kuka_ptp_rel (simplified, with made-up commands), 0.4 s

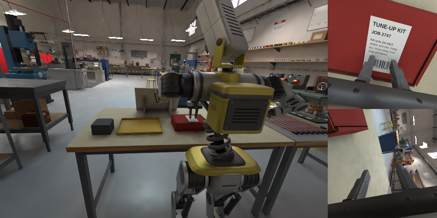R joints 50 69 -110 140 -48 -80 19, 379 -223 148, 98 4 -21, 21 1 98, 55. L joints 66 7 -75 81 64 -97 71, 446 -21 96, 0 0 -100, 4 -100 0, 33. Torso joints 442. Base. Camera -512 311 485, 94 -10 -32, -9 -99 5

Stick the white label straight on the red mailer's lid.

R: PTP_REL {A1 0.07, A2 -0.05, A3 0.05, A4 -0.24, A5 0.18, A6 0.20, A7 0.13}
L: PTP_REL {A1 -2.50, A2 0.65, A3 -1.25, A4 2.37, A5 -1.74, A6 1.11, A7 1.86}
